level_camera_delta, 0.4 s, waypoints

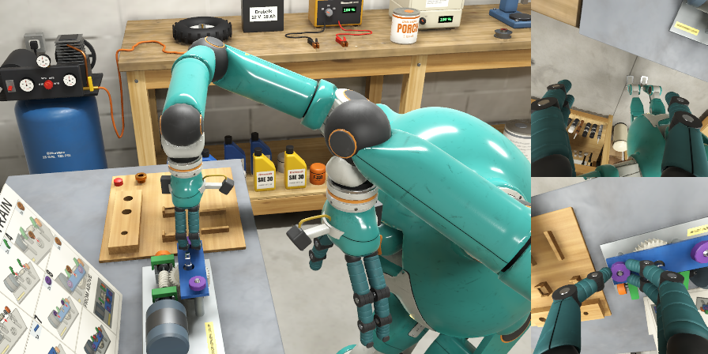R -142 648 871, 0 100 1, -1 1 -100, 19, tips 0 -19 145, 12 16 146, -12 17 146. L 98 513 565, 0 100 0, -41 0 91, 126, tips 0 75 145, 12 -74 147, -12 -74 147. Base. Camera 742, 0 51 86, 100 1 0

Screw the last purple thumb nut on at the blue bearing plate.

R498500498500612500485t500519492i500486494m500486495 L499500500 B500500500
